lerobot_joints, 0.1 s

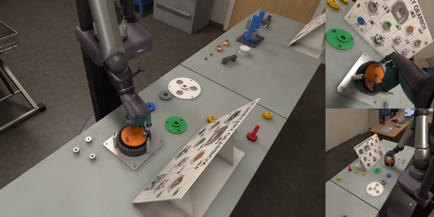R joints 35 33 16 128 -30 -17 -13, 460 -98 868, 5 -18 -98, 96 29 0, 45, tips 14 6 124, 15 87 126, 6 45 63, -10 43 56, -22 41 51. Torso joints 690. Base. Camera 941 -363 1518, -56 43 -71, 56 83 7
{"j1.pos": 35.5, "j2.pos": 32.7, "j3.pos": 16.0, "j4.pos": 128.2, "j5.pos": -30.4, "j6.pos": -16.5, "j7.pos": -13.3, "grip.pos": 47, "thumb_x.pos": 14.3, "thumb_y.pos": 5.9, "thumb_z.pos": 124.4, "index_x.pos": 14.9, "index_y.pos": 86.9, "index_z.pos": 125.5, "middle_x.pos": 6.1, "middle_y.pos": 44.7, "middle_z.pos": 62.8, "ring_x.pos": -9.8, "ring_y.pos": 42.9, "ring_z.pos": 55.7, "little_x.pos": -21.5, "little_y.pos": 41.5, "little_z.pos": 51.3, "t1.pos": 690.2, "forward.pos": 0.0, "left.pos": 0.0, "turn_left.pos": 0.0}

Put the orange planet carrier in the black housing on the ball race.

{"j1.pos": 33.3, "j2.pos": 32.9, "j3.pos": 14.0, "j4.pos": 128.5, "j5.pos": -28.2, "j6.pos": -17.8, "j7.pos": -14.2, "grip.pos": 31, "thumb_x.pos": 14.6, "thumb_y.pos": 21.9, "thumb_z.pos": 123.6, "index_x.pos": 16.0, "index_y.pos": 71.3, "index_z.pos": 124.7, "middle_x.pos": 6.1, "middle_y.pos": 44.7, "middle_z.pos": 62.7, "ring_x.pos": -10.0, "ring_y.pos": 43.1, "ring_z.pos": 55.3, "little_x.pos": -20.9, "little_y.pos": 40.6, "little_z.pos": 52.0, "t1.pos": 690.2, "forward.pos": 0.0, "left.pos": 0.0, "turn_left.pos": 0.0}
